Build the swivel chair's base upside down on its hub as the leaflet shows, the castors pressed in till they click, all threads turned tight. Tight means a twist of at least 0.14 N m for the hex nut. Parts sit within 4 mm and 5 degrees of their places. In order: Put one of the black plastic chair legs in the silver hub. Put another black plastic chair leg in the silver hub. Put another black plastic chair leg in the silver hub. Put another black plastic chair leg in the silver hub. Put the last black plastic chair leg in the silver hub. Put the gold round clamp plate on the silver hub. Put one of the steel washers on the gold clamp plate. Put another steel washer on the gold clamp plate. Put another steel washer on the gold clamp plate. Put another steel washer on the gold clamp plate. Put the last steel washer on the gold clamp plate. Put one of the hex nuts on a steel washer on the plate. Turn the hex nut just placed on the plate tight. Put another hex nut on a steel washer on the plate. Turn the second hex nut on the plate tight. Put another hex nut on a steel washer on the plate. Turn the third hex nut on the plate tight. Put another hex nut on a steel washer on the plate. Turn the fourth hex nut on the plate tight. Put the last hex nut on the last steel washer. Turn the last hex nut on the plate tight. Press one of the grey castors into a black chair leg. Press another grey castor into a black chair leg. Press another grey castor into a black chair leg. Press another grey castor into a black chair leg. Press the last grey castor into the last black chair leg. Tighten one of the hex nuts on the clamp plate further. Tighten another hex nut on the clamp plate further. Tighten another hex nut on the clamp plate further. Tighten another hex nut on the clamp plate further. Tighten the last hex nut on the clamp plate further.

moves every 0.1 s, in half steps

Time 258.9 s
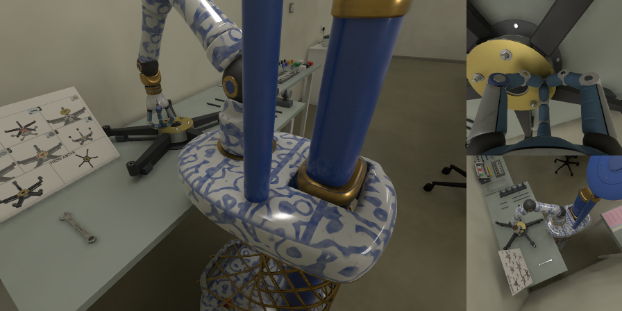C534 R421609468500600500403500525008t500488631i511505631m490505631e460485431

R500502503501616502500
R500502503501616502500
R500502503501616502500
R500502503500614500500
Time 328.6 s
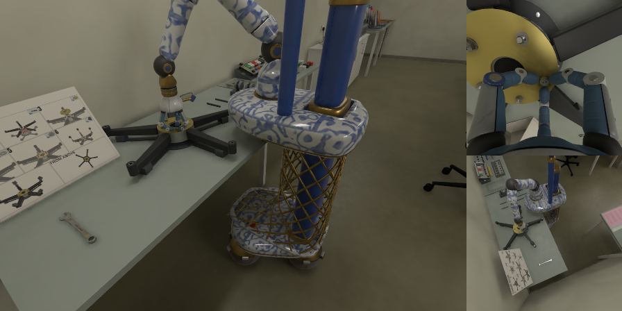C534 R437610463500600500502500400020t500482633i516509633m485509632e477479485

R500500500500390500500
R500500500500390500500
R500500500499398498500
R500500500499434498500
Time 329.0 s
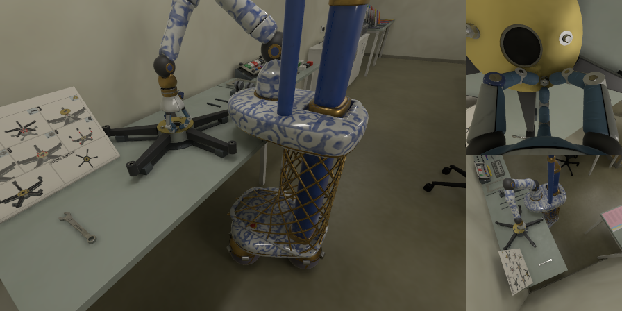C534 R437609462500600500579500439020t500482633i516509633m485509632e476482493

hold
hold
hold
R500498500500500500500t500503500i497499500m502499500
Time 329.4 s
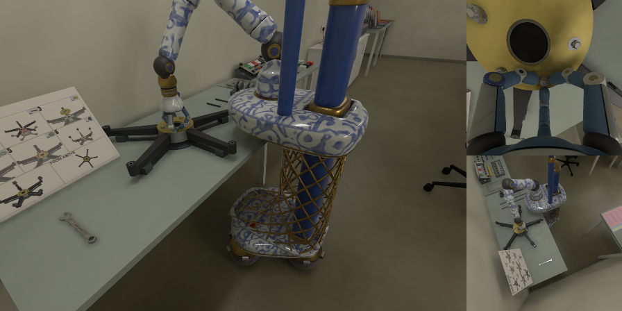C534 R437610463500600500585500447020t500482633i516509633m485509632e476483494

R501498502t500505500i495497500m504498500
Rt500505500
Rt500505500i495497500m504497500
Rt500505500i495497500m504497500
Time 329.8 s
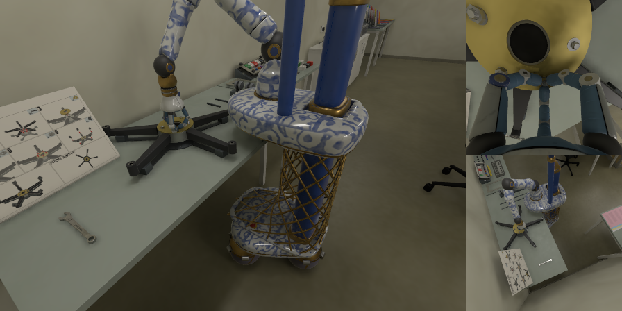C534 R437609463500600500585500448010t500488633i511506634m488507633e476482494

Rt500500499i499499498m501499499
Rt500509493i487492489m512493490
Rt500517484i477487475m523487476
R500500500500508500500t500516487i479488479m521488480
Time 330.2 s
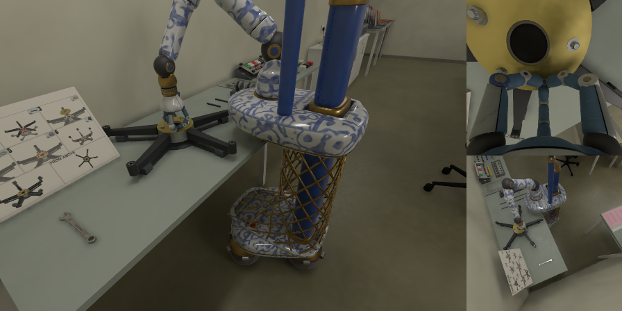C534 R437609463500600500585500448007t500489632i510507632m489505632e476482494

R502500499500544500500i479487479m522489480
R502500499501586502500i479486478m522489479
R500500500501606502500t500516487m523489478
R500500500500610500500i478486477
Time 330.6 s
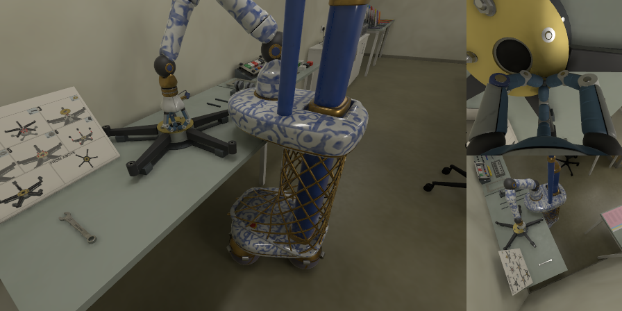C534 R437609463500600500549500413007t500489632i510507632m489505632e477480489

R500498500500610500500t500517486i478485476m524488477
R499498498500610500500i477485476m524488476
R499498498501612502500t500518485i477485474m525488475
R498498501501610502500i476484474
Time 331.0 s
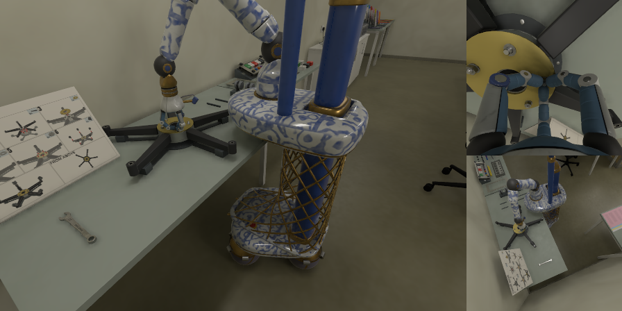C534 R437610463500600500461501408007t500489632i510507632m489505632e478479481

R498498501498610501500t500519484i476484473m526488473
R498498501498610501500
R498498501500610500500t500519483i475483471m527487472
R498498501500610500500
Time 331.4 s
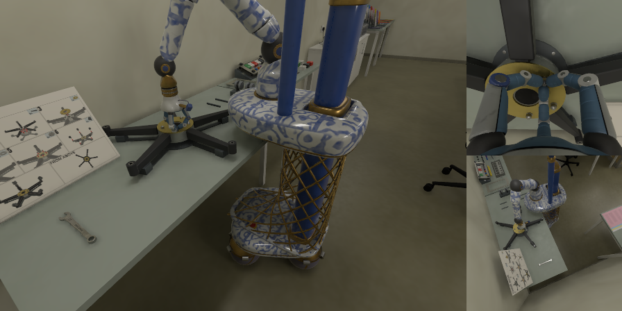C534 R437610463501600500407500464007t500489632i510507632m489505632e479478474

R498498501501610502500t500520482i474483469m528487470
R498498501501610502500
R498498501500610500500t500521481i474482468m528487468
R498496501498604501500t500517486i478485477m524489477
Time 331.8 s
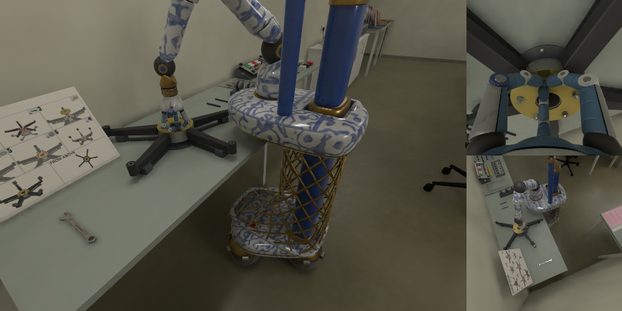C534 R437610462501600500405501533007t500489632i510507632m489505632e481478467

R498496501501570502500t500506496i491494494m510496494
R498496501501532502500t500499500i500501500m500500501
Rt500499500i501501500m499501500
Rt500498500i502502500m498501500
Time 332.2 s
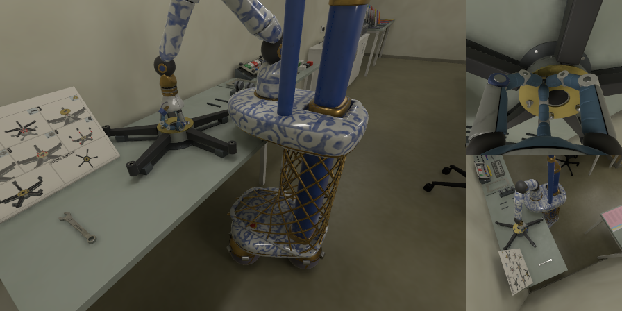C534 R437609463500600500421500562009t500487633i510507633m489505633e482478464

Rt500497499i503502500m497502499
Rt500495499i505503500m496503500
Rt500496500i504502500
Ri503501500
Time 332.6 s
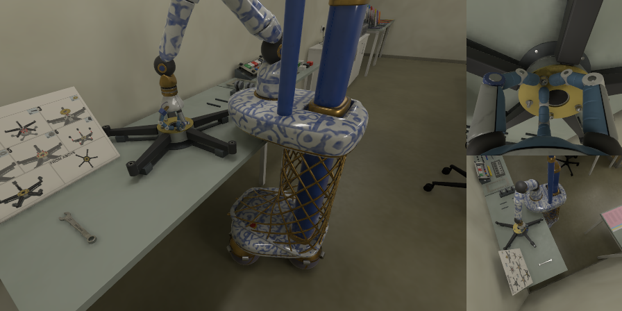C534 R437609463500600500421500561019t500483632i514509633m485508632e482478464

Ri502500500
R503504500
R503506500
R502504499500496500500
R500502500500494500500
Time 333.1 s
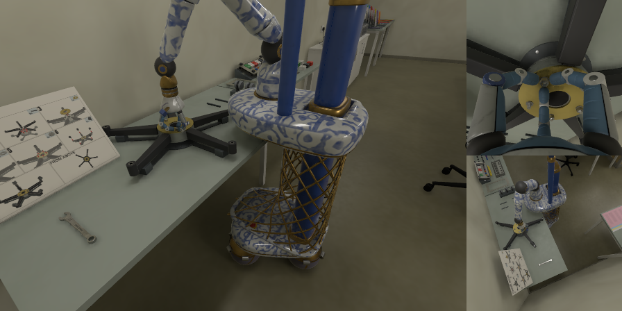C534 R437610463500600500421500561020t500482632i515509633m484509633e481478464

hold
hold
hold
Rt500505500i496497500m504498500
hold
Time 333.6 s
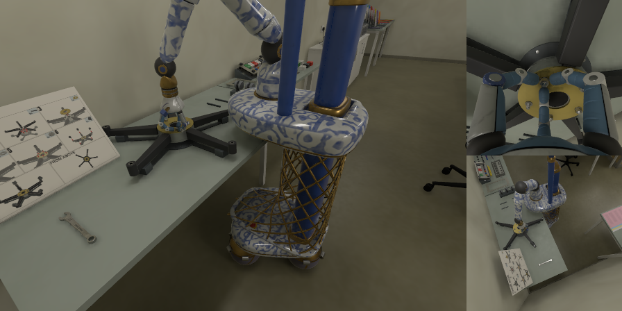C534 R437610463500600500419500559018t500483632i515509633m485508633e481478464

Rt500505500i496497500m504498500
Rt500504500i495498500m505498500
Rt500499500i495498500m505498500
Rt500504497i494497495m506497495
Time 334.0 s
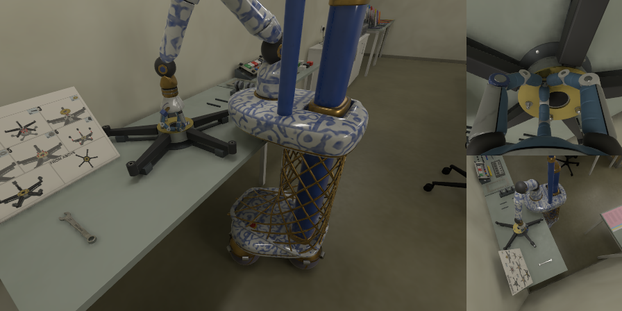C534 R437610463500600500419500559010t500487633i511507634m489507634e481478464

Rt500513490i482490483m517490484
Rt500521482i474485469m526485470
R502498499500508500500t500522480i472484466m527484467
R500498500500522500500t500522481i472484467m527484468e502500486
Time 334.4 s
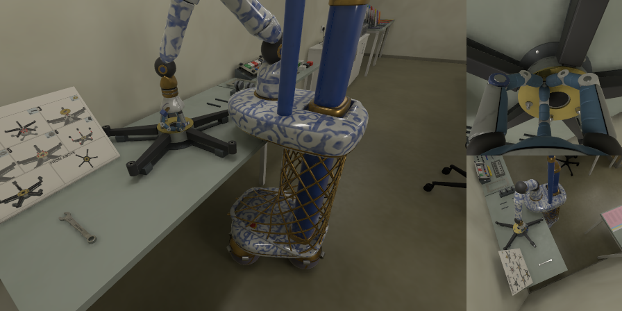C534 R437610463500600500421500561007t500489631i510506632m490506632e481478464

R500498500500532500500
R500498500500536500500
R500498500500536500500
R500498500500536500500
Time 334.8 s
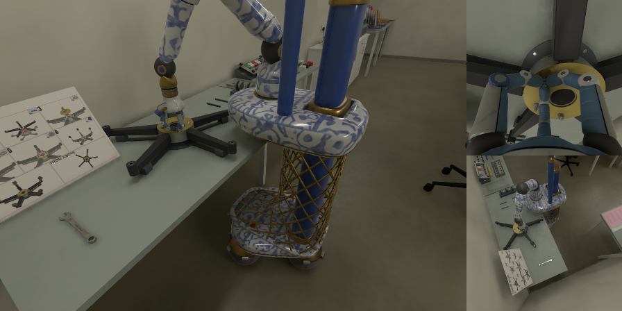C534 R437610463500600500435500576007t500489632i510506632m490506632e481479461

R500498500500532500500
R500498500500524500500
R500498500500514500500
hold
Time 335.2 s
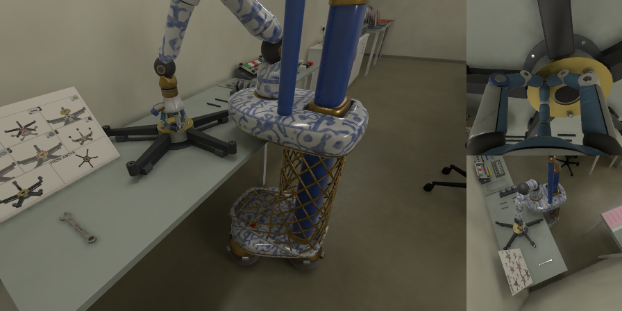C534 R437610462500600500452500588007t500489632i510506632m490506632e482479459

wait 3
R501496502
hold
hold
R501496502500520500500
R501496502500540500500
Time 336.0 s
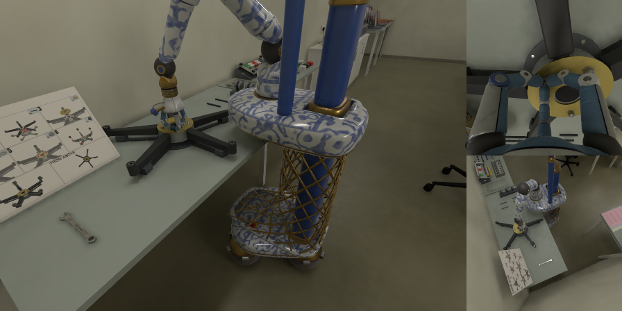C534 R437610463500600500454500589007t500489632i510506632m490506632e482479459

R501496502501548502500
R501496502501550502500
R501496502500550500500
R500496500500548500500
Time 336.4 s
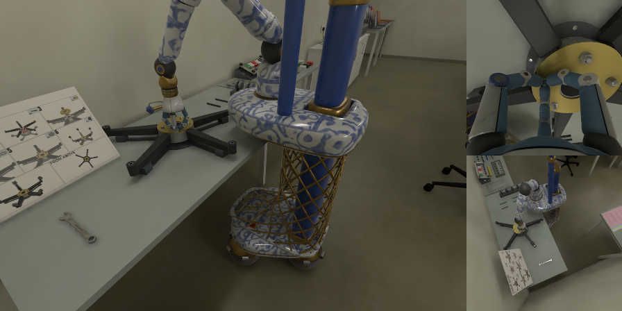C534 R437610463500600500490500600008t500489632i511506633m490507632e483480455

R500498500500536500500
R498498501500522500500
R500498503500510500500
Ri471484465m526482466
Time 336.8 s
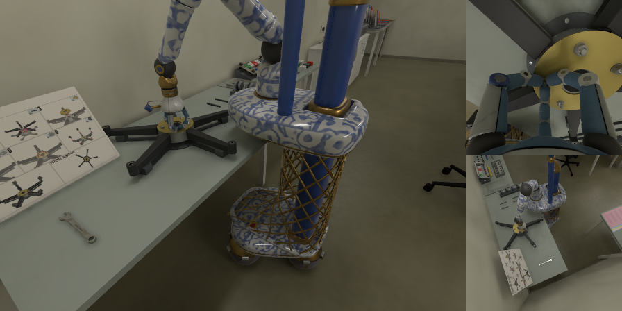C534 R437610463500600500508500600008t500489632i511506633m490507633e483480453

hold
R501498502500502500500
R501498502500504500500
R501498502500512500500
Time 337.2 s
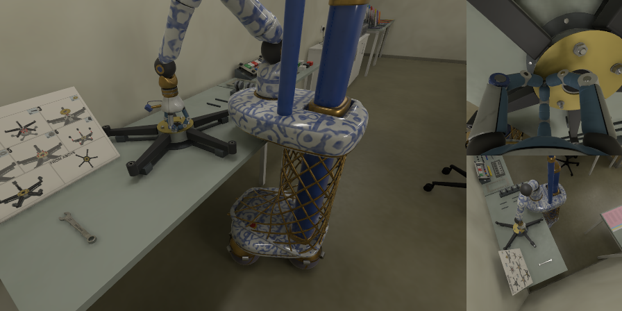C534 R437610463500600500509500600007t500489632i511506633m490506632e483480453

R501498502500520500500
R501498502500524500500
R500498500500526500500
R500498500500524500500
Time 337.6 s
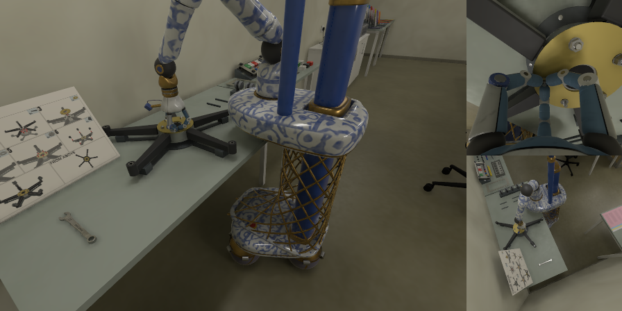C534 R437610463500600500523500597008t500488632i511505633m490506632e483481452

R500498500500518500500
R501498502500510500500
hold
hold
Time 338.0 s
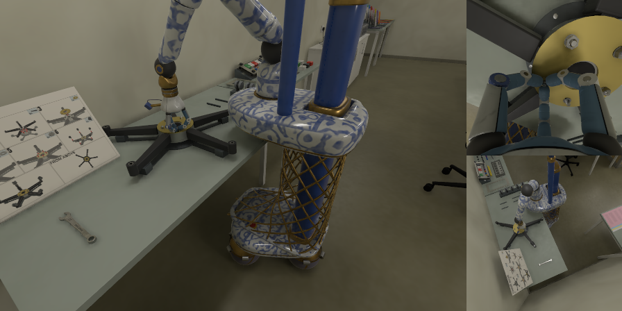C534 R437610463500600500531500595007t500489632i510506633m490506632e483481451

R501496502t500512491i483490485m516489485
Rt500500501i500499500m501500500
Rt500499500i501500500m500501500
Rt500498499i502501500m499501500
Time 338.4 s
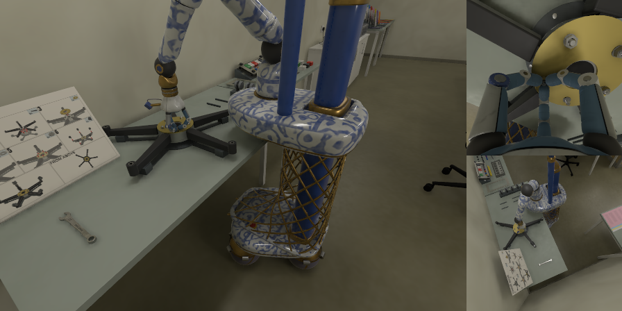C534 R437610463500600500531500595008t500488633i511505633m490506633e484480451

R500500500t500498499i502502500m498501500
Rt500498499i502502500m497502500
Rt500496500i504503500m495503500
Rm496502500
hold
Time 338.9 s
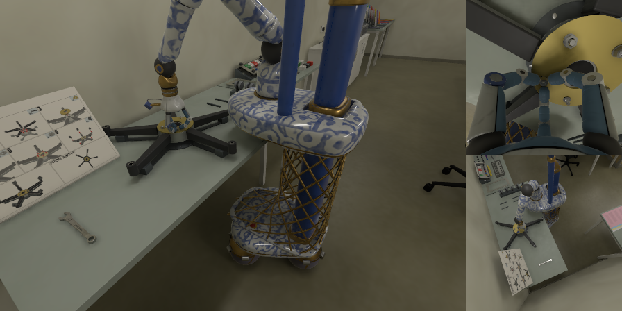C534 R437610463500600500531500595017t500483632i514508633m486508633e484481451

hold
hold
hold
R500480500t500495501i504503500m496503500
R503462505t500489501i509506500m491506500
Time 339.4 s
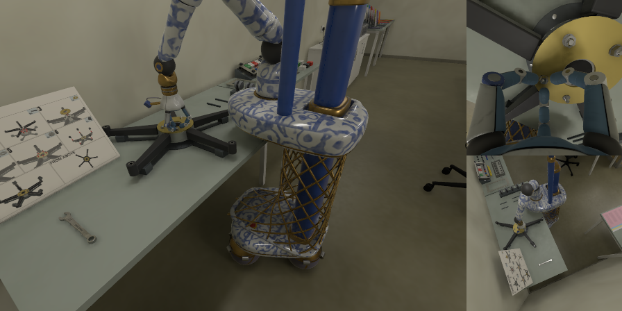C534 R437607463500600500531500595025t500480633i518510633m483510633e484480451

R511454529500502503500t500485502i513508502m487508502
R518456560501506504500t500489502i510506502
R524468586501506504500
R531482598501506504500
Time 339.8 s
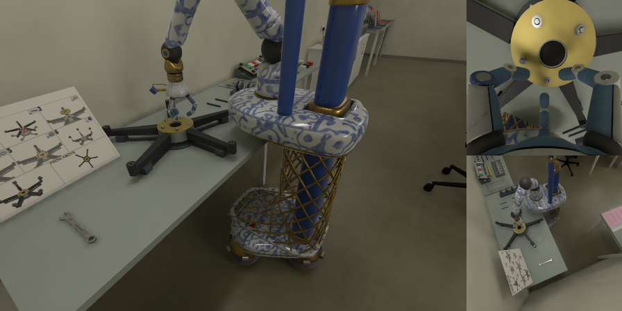C534 R440600474497600500534501594050t500467635i528517635m472517635e490472458

R533492604501506504500
R532496607501506504500
R532500607501506504500
R534502606501506504500
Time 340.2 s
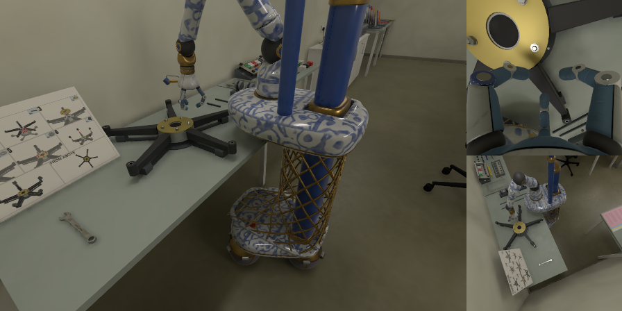C534 R448599499493600500538503592051t500466635i529517635m471517635e491469472

R535504605502506506500
R539504603502506506500
R546504600501504504500e508498563
R553504595501504504500
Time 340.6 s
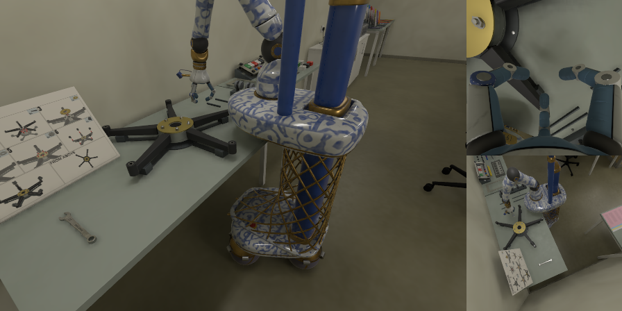C534 R456600520489599500541504591051t500466635i529517635m471517635e492467487

R562502591501506504500
R570502585501506504500
R580504575501506504500
R586504569501506504500
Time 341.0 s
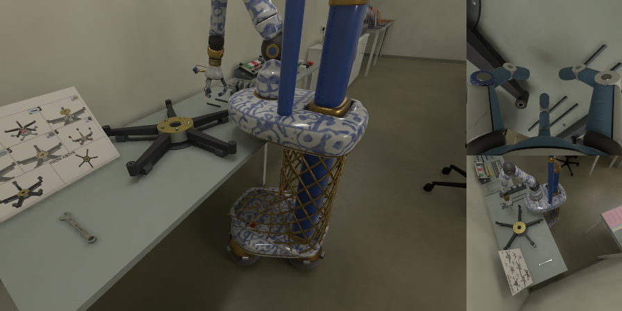C534 R472600538485599501545506589051t500466635i529517635m471517635e499466502

R593504559501506504500
R599504553501506504500
R602504543499506506500
R604504536499506506500
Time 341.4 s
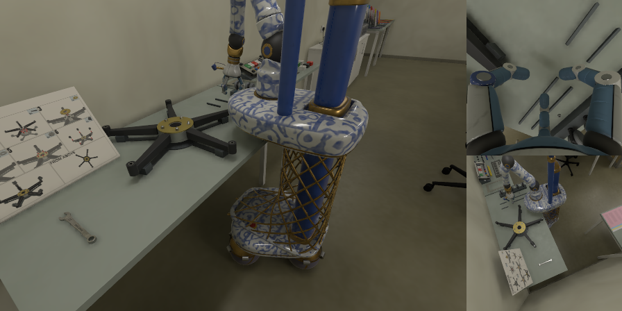C534 R492601548480598501549509587051t500466635i529517635m471517635e511465513

R606504532501506504500
R608504531501506504500
R606506532499506506500
R606510532498504504500
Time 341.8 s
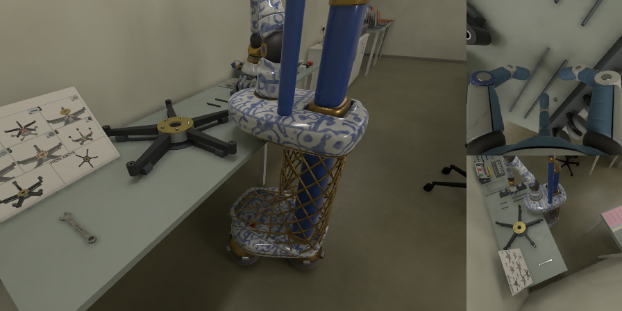C534 R515602555476597502552511585051t500466635i529517635m471517635e524465521

R604516532498504504500
R600524530500506503500
R578538523500506503500
R552548515500504503500
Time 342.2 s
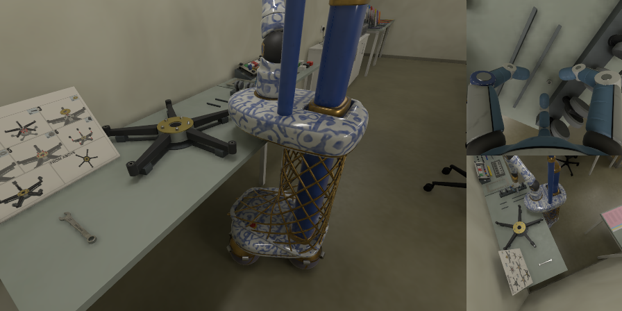C534 R533609561473596502554514583051t500466635i529517635m471517635e534471532

R526546509
R510536503
R500520500
hold
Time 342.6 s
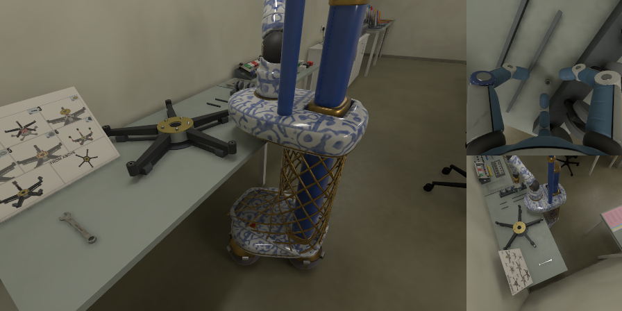C534 R535615561472596502555514583051t500466635i529517635m471517635e539477539

hold
hold
R495504503
R493510507e488510511
R491512511e488512514
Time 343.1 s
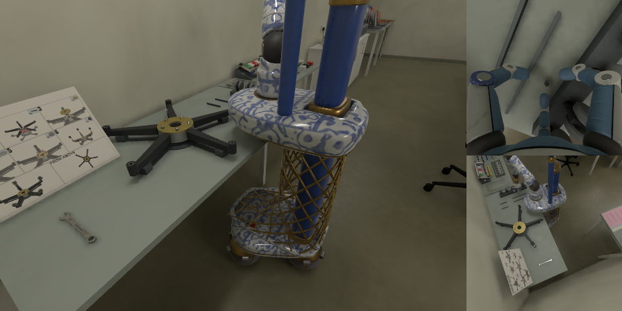C534 R534616562472596502555514583051t500466635i529517635m471517635e538478540

R491512511e494510512
R495514506
R498518501
R500518500
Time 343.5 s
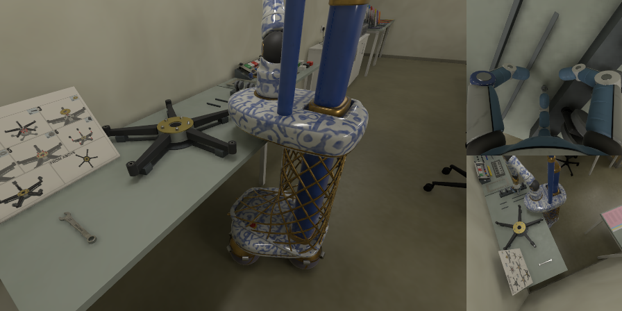C534 R533619563473596502555514583051t500466635i529517635m471517635e538480543

R500518500
R502512499
hold
R500500500
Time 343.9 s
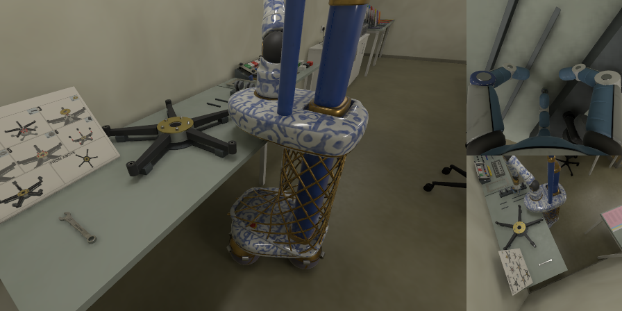C534 R533622563472596502555514583051t500466635i529517635m471517635e539482544

hold
hold
R500502500
R500506500
R500508500
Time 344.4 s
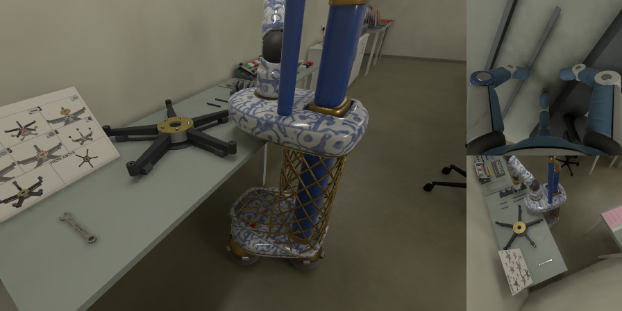C534 R533623563472596502555514583051t500466635i529517635m471517635e539483545

R500506500
R500506500
R500506500
R501506502
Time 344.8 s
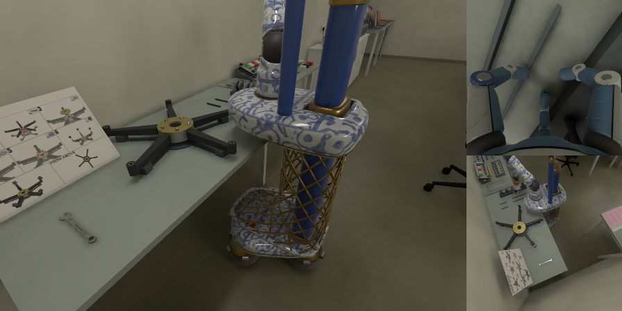C534 R533624563472596502555514583051t500466635i529517635m472517634e540484546

R500498500
Rm498501502
hold
hold
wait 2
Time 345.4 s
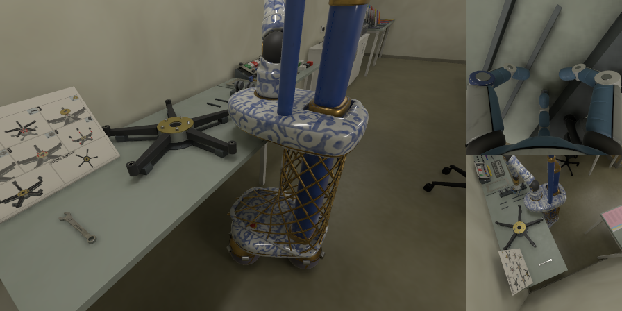C534 R533624563473596502555514583051t500466635i529517635m471517635e540484546

R492502506
R483504510
R472504515
R462502519
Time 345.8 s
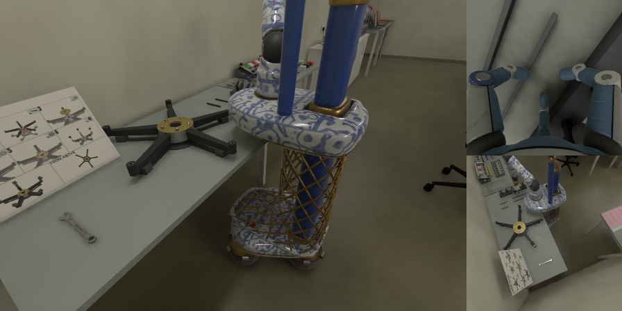C534 R531624565473596502555514582051t500466635i529517635m471516634e537484546

R454502525m498501501
R451502528
R448502527
R446502528
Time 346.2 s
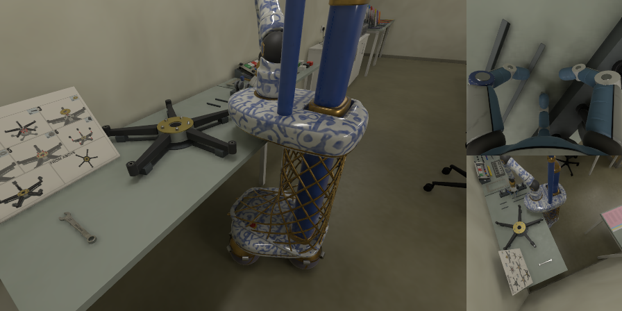C534 R522624570473596502555514583051t500466635i529517635m471516634e530485546

R446502528
R448502530m499502502
R453502526
R457502523
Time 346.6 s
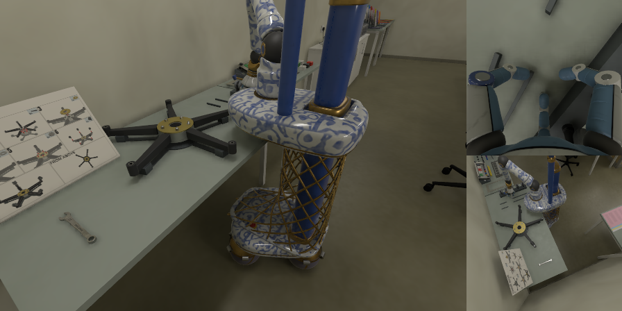C534 R510624576473596502555514582051t500466635i529517635m471517634e522487546

R466502517
R475502513
R486502508m498502502
hold
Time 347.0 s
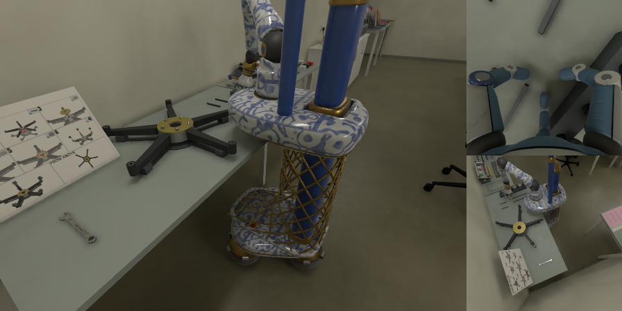C534 R505624579473596502555514583051t500466635i529517635m471517634e518488546

hold
hold
hold
R500486500501496502500m497501502
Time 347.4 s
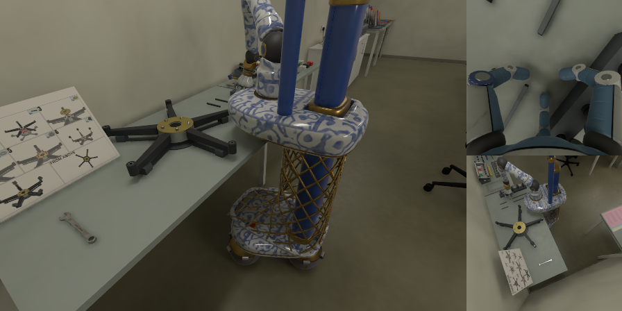C534 R505624579473596502555514583051t500466635i529517635m471517635e518488546

R498466501503488500500t500503498i498499498m501499500
R498448501508464494500t500508498i493496498m508495498
R500438500516436488500t500511498i490494498m510494497
R502430499520416486500t500509499i491495499m509495498
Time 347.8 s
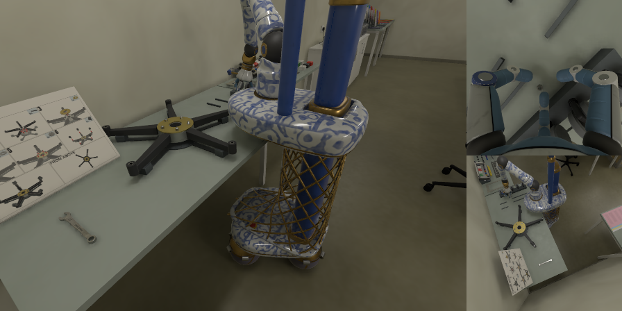C534 R505614579476597502532506594038t500473633i524514633m476514634e516481539

R503426498517408486500i495497499m506496498
R509424499516406484500t500504500i500499500m501499499
R514434500513406484500t500506498i497498498m504497497
R526478499511404485500t500501500i498499500m502499500
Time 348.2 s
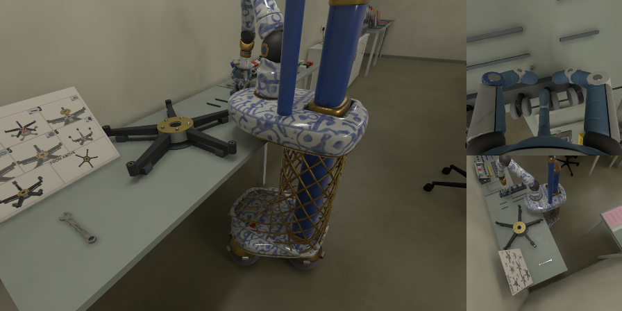C534 R507599578486599501466494594026t500481632i519511632m481511632e517472528

R532526500508404484500t500501498i494497497m505497497
R524560500506404484500t500505497i489494494m511494494
R510570500504406485500t500499501i501500501m500500501
R503568500502420489500i504502503
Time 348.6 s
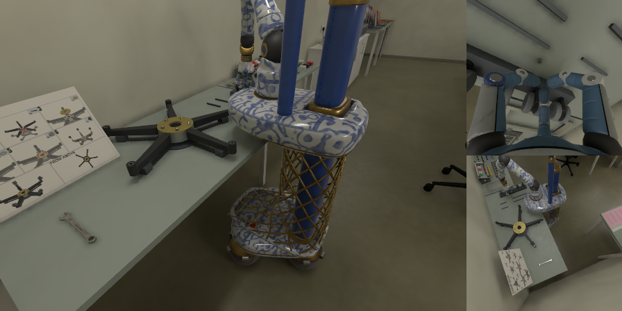C534 R512609578496600500413497549012t500484630i511507629m489507629e518476535

R501560502501438492500
R500548500501466494500
R500536497
R502518499
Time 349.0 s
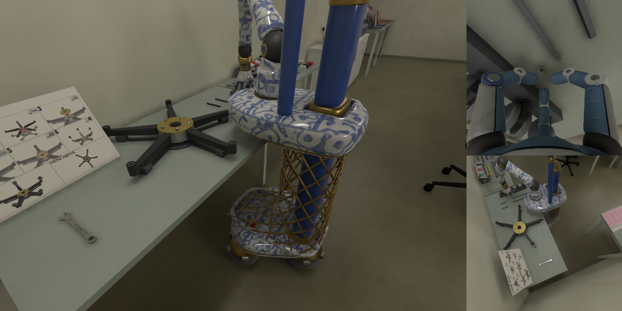C534 R512620578500600499402500522023t500480633i517510632m483509632e516484542

hold
R500500500
hold
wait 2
R503506498
